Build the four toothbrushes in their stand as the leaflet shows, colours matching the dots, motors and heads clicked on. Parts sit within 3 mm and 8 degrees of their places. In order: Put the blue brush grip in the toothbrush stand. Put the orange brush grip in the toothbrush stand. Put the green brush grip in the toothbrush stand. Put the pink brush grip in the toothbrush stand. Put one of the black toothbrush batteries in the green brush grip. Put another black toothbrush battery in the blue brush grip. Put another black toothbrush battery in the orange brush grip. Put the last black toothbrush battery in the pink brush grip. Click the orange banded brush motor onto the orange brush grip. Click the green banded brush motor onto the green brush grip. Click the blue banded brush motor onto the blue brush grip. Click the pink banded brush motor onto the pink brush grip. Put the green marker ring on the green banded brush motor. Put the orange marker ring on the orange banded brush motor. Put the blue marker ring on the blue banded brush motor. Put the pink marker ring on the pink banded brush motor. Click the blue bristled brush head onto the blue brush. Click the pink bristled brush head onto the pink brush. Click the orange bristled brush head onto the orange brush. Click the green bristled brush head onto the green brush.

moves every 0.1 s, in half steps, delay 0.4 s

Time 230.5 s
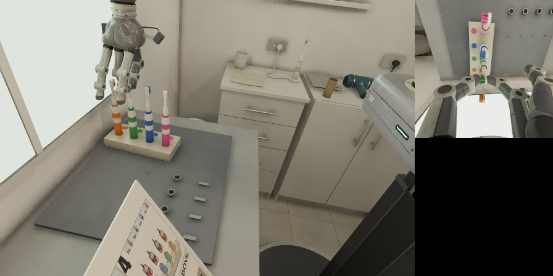C536 R454575410498600495475495403008t500482675i530594676m500514677r470595676e540465385

Rt500499500m500499500
R500498500t500498500m500501500
R500494500t500497500m500502500
R500480500t500497500m500503500
R502460499t500492500i500509496m500509500r500508496
R514436496t500483500i500519490m500518500r500519490
R525422493t500476500i500518490m500524500r500520488
R533416491t500479500i500516490m500522500r500517489
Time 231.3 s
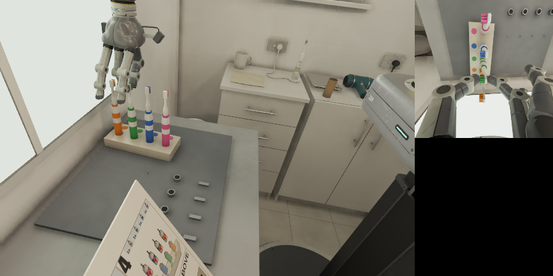C536 R454574410499600495475495403014t500479675i530594676m500517678r470595676e541464385

R538422492t500486500i500513490r500511492
R532440494i500511492r500509492
R525460493i500508494r500505495
R515478495r500505496
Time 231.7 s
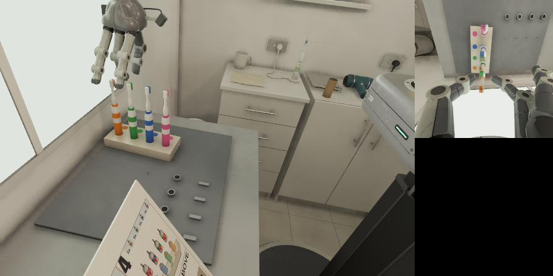C536 R457562410498600495476495403042t500466676i530609669m500531678r470611668e545456383

R508488499i500501499r500505496
hold
Ri500501499r500504496
Ri500502498r500502498
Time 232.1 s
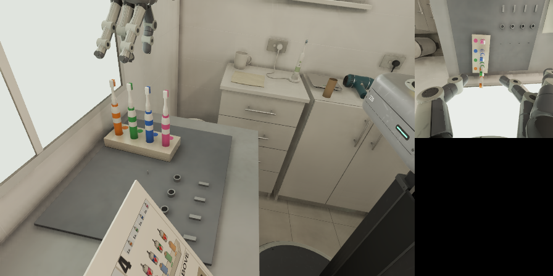C536 R464548408498600495475495403069t500453675i530624658m500545678r470619662e553446380

Rr500501499
hold
Ri500503497
hold
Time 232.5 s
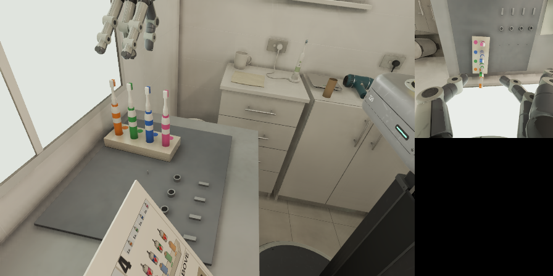C536 R465547408498600495475495403069t500453675i530623659m500545678r470624658e554445380

hold
hold
hold
hold
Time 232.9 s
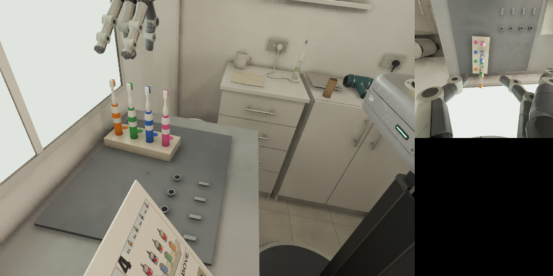C536 R465547408498600495475495403069t500453675i530623659m500545678r470625657e554445380

hold
hold
hold
hold
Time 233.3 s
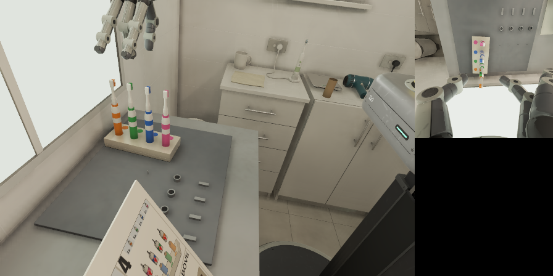C536 R465547408498600495475495403069t500453675i530623659m500545678r470625657e554445380

done
